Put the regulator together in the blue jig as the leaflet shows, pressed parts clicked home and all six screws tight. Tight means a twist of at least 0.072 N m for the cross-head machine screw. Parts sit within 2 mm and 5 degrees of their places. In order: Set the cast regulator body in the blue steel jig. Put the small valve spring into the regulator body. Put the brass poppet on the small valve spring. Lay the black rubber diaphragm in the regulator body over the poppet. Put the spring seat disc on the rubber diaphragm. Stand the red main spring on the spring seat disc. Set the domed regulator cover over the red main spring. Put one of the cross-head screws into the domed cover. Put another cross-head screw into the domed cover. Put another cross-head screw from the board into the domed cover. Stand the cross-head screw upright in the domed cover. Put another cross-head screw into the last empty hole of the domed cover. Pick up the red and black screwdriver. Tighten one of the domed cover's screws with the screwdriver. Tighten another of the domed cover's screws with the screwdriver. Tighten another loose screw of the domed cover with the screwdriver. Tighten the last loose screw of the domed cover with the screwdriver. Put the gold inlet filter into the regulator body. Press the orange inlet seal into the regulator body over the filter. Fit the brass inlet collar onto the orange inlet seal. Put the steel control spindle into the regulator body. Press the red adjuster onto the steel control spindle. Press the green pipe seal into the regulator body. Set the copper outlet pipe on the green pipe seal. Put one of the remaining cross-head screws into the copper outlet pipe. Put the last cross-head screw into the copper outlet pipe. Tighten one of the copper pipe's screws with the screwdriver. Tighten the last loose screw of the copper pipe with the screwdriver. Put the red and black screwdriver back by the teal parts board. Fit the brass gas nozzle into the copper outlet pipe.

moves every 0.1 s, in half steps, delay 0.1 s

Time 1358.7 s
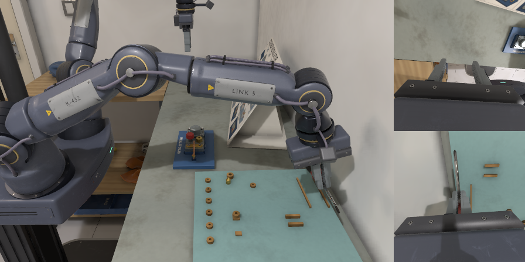C528 R564614376528596506404528501005e470549385 L487572534500600500498500400056e408509533

R501556499
R497526500
hold
hold
hold
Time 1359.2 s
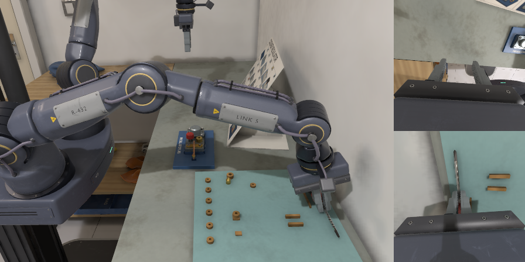C528 R565627375529596506404529500005e472554385 L487572534500600500498500400056e408509533

R499498499
hold
R497500500
R497504500
R497508500499500499500
